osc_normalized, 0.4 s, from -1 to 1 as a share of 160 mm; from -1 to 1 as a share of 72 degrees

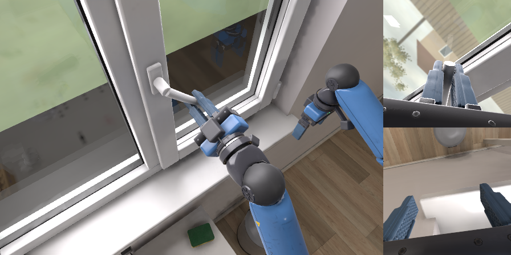R 679 -220 1146, 0 0 -100, 0 100 0, 94. L 805 142 1411, 100 -3 3, 4 77 -64, 17. Camera 518 340 1840, 46 -30 -84, -57 -82 -1

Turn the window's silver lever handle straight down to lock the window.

[0.006, -0.001, -0.002, 0.000, 0.000, 0.000, -1.00, -0.001, 0.182, -0.063, 0.236, -0.005, 0.003, 0.99]
